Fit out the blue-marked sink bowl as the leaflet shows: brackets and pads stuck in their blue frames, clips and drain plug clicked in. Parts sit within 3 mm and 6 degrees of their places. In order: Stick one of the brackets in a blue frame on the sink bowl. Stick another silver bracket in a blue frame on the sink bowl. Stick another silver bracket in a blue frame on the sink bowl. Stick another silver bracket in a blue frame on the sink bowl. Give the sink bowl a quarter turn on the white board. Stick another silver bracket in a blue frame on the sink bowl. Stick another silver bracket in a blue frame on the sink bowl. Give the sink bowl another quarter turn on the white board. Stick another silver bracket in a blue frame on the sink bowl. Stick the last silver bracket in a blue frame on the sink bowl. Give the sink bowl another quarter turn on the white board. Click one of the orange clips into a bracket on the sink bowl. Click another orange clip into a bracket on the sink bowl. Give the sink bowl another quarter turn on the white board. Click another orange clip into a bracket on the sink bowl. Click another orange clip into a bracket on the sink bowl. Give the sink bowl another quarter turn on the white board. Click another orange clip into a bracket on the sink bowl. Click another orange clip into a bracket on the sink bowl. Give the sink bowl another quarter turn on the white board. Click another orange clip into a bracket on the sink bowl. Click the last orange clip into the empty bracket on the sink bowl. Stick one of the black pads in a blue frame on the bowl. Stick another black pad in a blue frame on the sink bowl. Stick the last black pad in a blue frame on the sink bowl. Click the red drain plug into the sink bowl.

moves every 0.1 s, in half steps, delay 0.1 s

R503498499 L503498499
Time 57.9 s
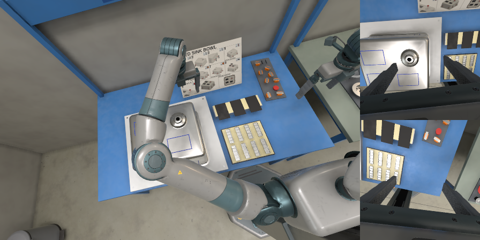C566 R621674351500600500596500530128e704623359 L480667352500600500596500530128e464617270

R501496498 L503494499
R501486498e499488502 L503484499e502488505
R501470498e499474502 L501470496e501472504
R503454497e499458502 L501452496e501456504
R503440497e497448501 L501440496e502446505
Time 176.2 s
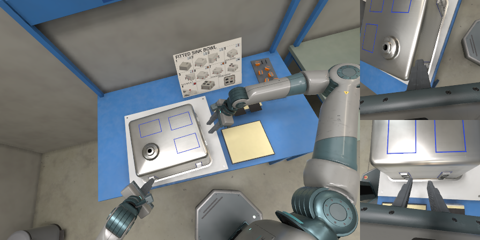C566 R509711333461591485493513599010e619636339 L439705262508586550560535428000e391680163

R426418605480546463500e357446542
R410442608480550463500e338450537
R394470604481552465500e319462530
R381492599484552469500e308478519
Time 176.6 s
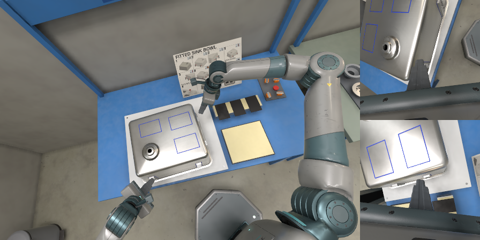C566 R493700353477596481526525593000e595628345 L439705262508586549560535428000e391680163

R372508594488548474500e301496508
R369518586490542479500e300510495
R381522576493534485500e314520484
R396520562497526490500
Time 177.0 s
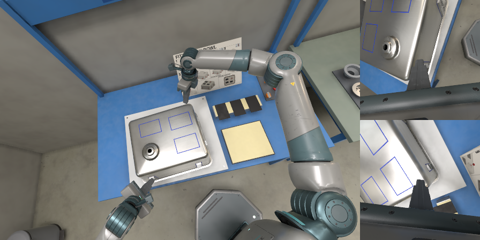C566 R475702365484596478547527584000e564628346 L439705262508587549560535428000e391680163

R423518547500518494500
R448514532
R472510518
R486504508502502501500
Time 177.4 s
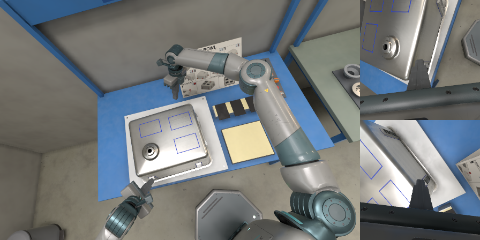C566 R464704372485597479554526580000e548631342 L439705262509586550560535428000e390680163

hold
hold
R503500499
hold
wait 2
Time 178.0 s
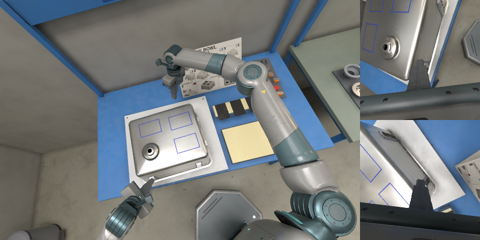C566 R463705372485597479555526580000e547632342 L439705262509586550560535428000e390680163

R504500499
hold
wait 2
R504522495 L501524503
R505548491 L502550507
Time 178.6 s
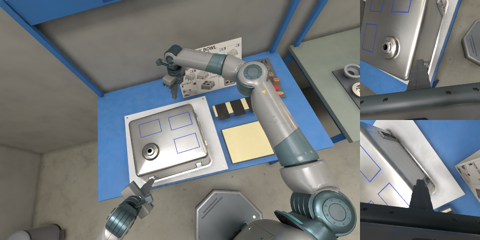C566 R464706373485597479555526580000e547632342 L439706262509586550560536428000e391680163

R506572483499502497500 L501572515
R508578477e500538500 L498578523
R509566476e502530501 L497564525
R511546476 L496546522
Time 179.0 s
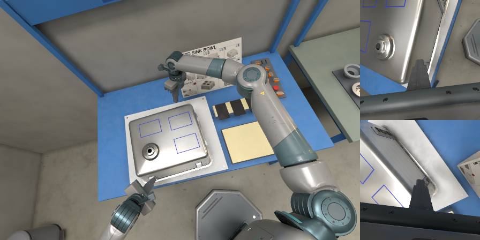C566 R464716370486597479555526579000e548638343 L439717265509587549560535428000e394687162

R512524479 L495524515
R517510483 L490508511
R520500486 L483502511
R526498488 L477498511
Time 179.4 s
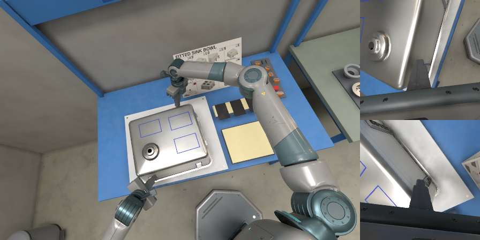C566 R467721367485597479556525579000e552639344 L437721268509587549559535427000e394688162

R533498486 L467498516
R538500484 L459500519
R541502481 L455500524
R542504477 L452500527
